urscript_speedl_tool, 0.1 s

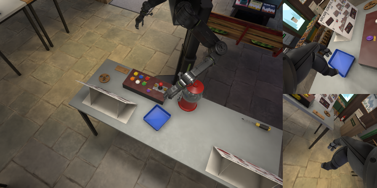R -12 1139 1519, 0 100 0, -74 0 -67, 50, tips 13 8 105, 20 70 106, 5 71 105, -8 33 56, -18 33 50. L 198 1061 658, 0 100 0, 93 0 37, 50, tips 12 -8 105, 20 -71 105, 6 -71 105, -8 -33 55, -18 -33 50. Base. Camera 2090, 0 84 54, 100 0 0

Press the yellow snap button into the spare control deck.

halt
